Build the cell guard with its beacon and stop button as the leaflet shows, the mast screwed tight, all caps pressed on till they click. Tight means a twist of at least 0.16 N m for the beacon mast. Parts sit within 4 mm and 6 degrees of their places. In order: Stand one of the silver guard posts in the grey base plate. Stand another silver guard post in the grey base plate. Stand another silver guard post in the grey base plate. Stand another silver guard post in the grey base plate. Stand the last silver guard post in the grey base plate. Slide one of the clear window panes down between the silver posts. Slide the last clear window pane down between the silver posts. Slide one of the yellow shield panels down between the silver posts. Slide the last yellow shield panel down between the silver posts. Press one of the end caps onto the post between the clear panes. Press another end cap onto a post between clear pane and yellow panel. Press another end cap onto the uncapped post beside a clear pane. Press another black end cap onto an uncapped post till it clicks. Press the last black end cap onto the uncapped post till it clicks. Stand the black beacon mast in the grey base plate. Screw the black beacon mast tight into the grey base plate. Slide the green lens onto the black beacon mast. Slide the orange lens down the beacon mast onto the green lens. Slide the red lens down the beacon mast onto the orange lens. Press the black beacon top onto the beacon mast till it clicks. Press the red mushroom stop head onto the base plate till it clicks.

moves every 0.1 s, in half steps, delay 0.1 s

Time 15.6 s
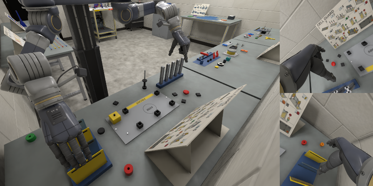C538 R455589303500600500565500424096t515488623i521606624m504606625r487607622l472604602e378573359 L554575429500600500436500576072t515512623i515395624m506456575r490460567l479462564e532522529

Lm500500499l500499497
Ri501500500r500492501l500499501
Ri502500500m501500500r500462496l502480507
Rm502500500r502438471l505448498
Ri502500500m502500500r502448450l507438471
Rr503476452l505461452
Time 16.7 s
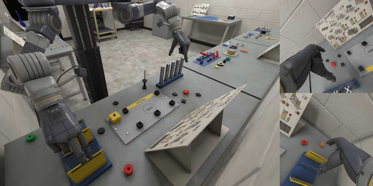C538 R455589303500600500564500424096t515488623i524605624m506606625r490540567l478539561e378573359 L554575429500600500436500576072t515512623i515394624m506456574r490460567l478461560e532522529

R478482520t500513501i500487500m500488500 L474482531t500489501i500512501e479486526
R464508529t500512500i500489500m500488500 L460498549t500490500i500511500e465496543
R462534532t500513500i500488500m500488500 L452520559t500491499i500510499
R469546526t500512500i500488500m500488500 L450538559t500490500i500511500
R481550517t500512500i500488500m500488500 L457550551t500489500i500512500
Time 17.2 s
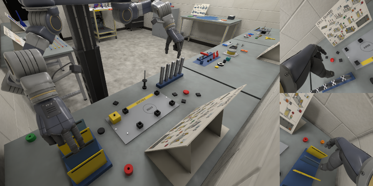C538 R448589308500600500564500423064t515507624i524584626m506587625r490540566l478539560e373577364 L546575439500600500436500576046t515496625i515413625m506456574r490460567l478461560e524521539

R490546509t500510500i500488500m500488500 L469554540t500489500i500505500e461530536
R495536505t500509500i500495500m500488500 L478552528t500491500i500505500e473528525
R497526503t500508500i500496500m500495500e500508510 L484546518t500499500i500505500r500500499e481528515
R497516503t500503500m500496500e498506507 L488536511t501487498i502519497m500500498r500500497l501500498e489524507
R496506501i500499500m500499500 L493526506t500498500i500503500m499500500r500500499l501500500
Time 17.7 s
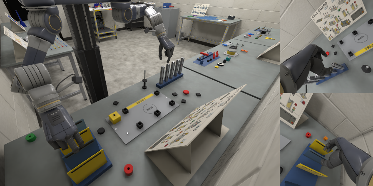C538 R446601311500600500565500424032t515523625i524570626m506570625r490540566l478539560e371583371 L538589449500600500436500577027t515482625i515425625m506456574r490460566l478461560e514530548

Rt500506499i499496499m500495499r500500499l501500499 L497516503i499495500m500500501r500500501
Rt500502500i500499500m500499500r499500500l501500500 L499508502m500500501
Rt500506499i500497499m500497499r500500499l500500499
Rt500499500i500502500m500501500r500500501l500499500 Lt500501500
hold
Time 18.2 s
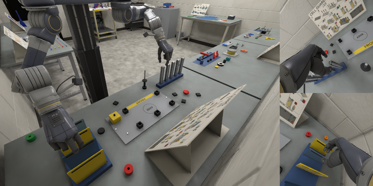C538 R445602311500600500565500424023t515528624i524566625m506566625r490540565l479539559e371584372 L537593450500600500436500576024t515480625i515426625m506456574r490460566l479461560e514533548

Ri500502501
hold
Rl500501500
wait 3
R497498503
hold
hold
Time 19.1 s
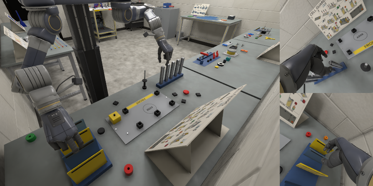C538 R445601311500600500564500424027t515526624i524568626m506567625r490540566l478539560e371584372 L537593450500600500436500576024t515480625i515426625m506456574r490460566l479461560e514533548

hold
L499514502t500496500i500504501
L499530502
L499538502t500498500i500501500
L499538502t500492498i500508498m500500499r500500499l500500499
L498534500t500499500i500502500m500500501r499500500
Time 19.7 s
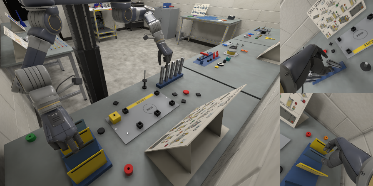C538 R445601311500600500565500424027t515526624i524568626m506567625r490540566l478539560e371584372 L537599450500600500436500577020t515477625i515429626m506456574r490460566l479461560e513538548

L498526500t500501500m500500501
hold
L499502502
Lr501500500
hold
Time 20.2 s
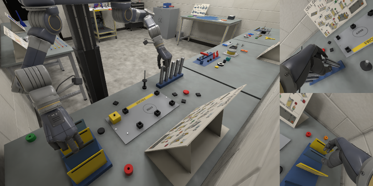C538 R445601311500600500565500424027t515526624i524568626m506567625r490540566l478539560e371584372 L537605450500600500436500577018t515476624i515430626m506456575r490460566l479461559e512542548

hold
L500500500t500496500i500507499l500500501
L500502500
Lt500496500i500506500
Lt500496500i500504500
Lt500496500i500504500
Lt500496500i501505500
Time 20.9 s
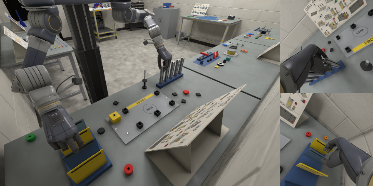C538 R445601311500600500565500424027t515526624i524568626m506567625r490540566l478539560e371584372 L537605450500600500436500577010t515471624i515437626m506456575r491460566l479461560e512543548

Lt500495498i501506498m500500499l500500499
Lt501484495i503517494m500500497r500500498l500500497
Lt502474490i504525488r500500497
L499496502t503471488i505527487m500500497l501500497
L499484502t504470488i504528486m500500497r500500497l501499498
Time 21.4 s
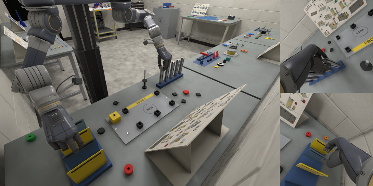C538 R445601311500600500565500424027t515526624i524568626m506567625r490540566l478539560e371584372 L537605450500600500436500577006t515469624i517441625m506456572r491460564l478461558e512543548

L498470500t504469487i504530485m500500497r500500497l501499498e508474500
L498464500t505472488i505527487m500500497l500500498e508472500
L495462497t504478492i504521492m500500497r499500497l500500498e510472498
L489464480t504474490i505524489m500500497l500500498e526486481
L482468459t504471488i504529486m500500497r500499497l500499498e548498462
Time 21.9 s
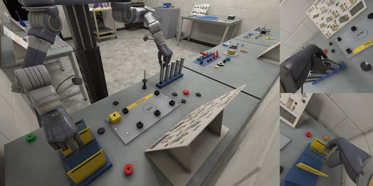C538 R445601311500600500564500424027t515526624i524568626m506567625r490540566l478539560e370584372 L537598449500600500436500576005t515468624i518440625m506456568r490460560l479460554e514537548

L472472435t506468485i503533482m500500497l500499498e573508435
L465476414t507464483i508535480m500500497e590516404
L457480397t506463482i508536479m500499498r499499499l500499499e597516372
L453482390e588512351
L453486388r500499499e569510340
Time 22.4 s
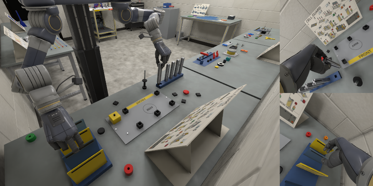C538 R445601311500600500564500424027t515526624i524568626m506567625r490540566l478539560e371584372 L529591430500600500436500577005t516468624i516441625m507456563r490459557l478459552e534539526

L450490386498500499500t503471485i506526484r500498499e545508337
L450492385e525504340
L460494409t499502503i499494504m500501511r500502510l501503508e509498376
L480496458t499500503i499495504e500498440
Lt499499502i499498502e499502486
